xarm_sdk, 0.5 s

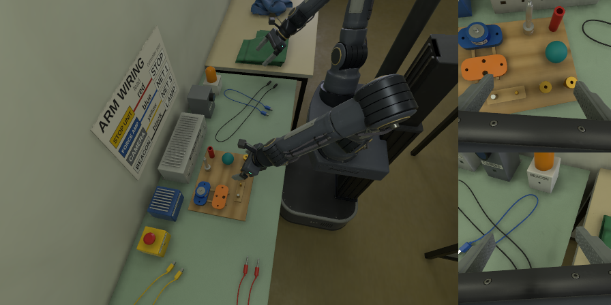R 432 -273 186, 64 30 -71, 42 -91 0, 110. L 411 319 152, 55 -16 -82, -25 -97 3, 110. Base. Camera 290 758 982, 19 -49 -85, -97 -22 -8
right.set_servo_cartesian([432.2, -273.2, 186.3, -180.0, -45.0, 25.0])
right.set_gripper_position(850)
left.set_servo_cartesian([411.2, 318.5, 152.4, 178.1, -34.9, -13.2])
left.set_gripper_position(850)
base.move(0.0, 0.0, 0.0)

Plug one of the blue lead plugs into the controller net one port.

right.set_servo_cartesian([432.0, -273.3, 185.6, -179.9, -45.0, 25.0])
left.set_servo_cartesian([388.4, 371.3, 86.7, 180.1, -22.4, -0.4])
base.move(0.1, 0.0, 0.0)
